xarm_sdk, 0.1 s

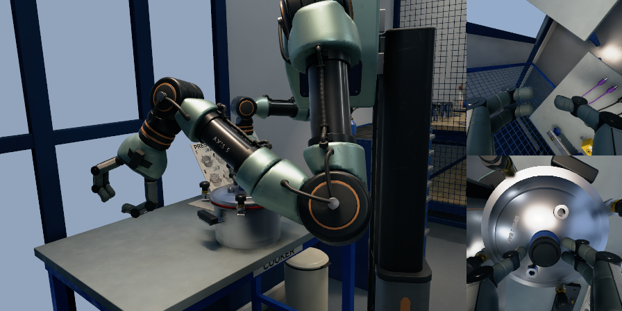R 301 -340 205, -1 0 -100, 94 -35 -1, 50, tips 0 -34 146, 12 33 147, -12 33 146. L 438 281 319, 58 0 -81, -81 0 -58, 25, tips 0 22 130, 12 -20 131, -12 -20 130. Base. Camera 68 954 556, 20 -96 -20, -98 -20 -4
right.set_servo_cartesian([300.6, -340.5, 204.9, -179.7, 0.0, 69.3])
right.set_gripper_position(339)
right.move_thumb(0.0, -34.3, 145.6)
right.move_index(11.5, 33.2, 146.7)
right.move_middle(-11.5, 33.2, 146.4)
left.set_servo_cartesian([438.1, 281.0, 319.3, -144.5, 0.0, -90.2])
left.set_gripper_position(167)
left.move_thumb(0.0, 21.7, 129.9)
left.move_index(11.5, -20.4, 130.5)
left.move_middle(-11.5, -20.0, 130.1)
base.move(0.0, 0.0, 0.0)

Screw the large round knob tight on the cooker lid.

right.set_servo_cartesian([299.8, -341.3, 205.0, -179.6, 0.0, 98.8])
right.set_gripper_position(341)
right.move_thumb(0.0, -34.5, 145.7)
right.move_index(11.5, 33.0, 146.7)
right.move_middle(-11.5, 32.7, 146.5)
left.set_servo_cartesian([438.2, 281.0, 319.3, -144.5, 0.0, -90.2])
left.move_thumb(0.0, 22.4, 129.9)
left.move_index(11.5, -20.5, 130.4)
left.move_middle(-11.5, -20.1, 130.0)
base.move(0.1, 0.1, 0.0)
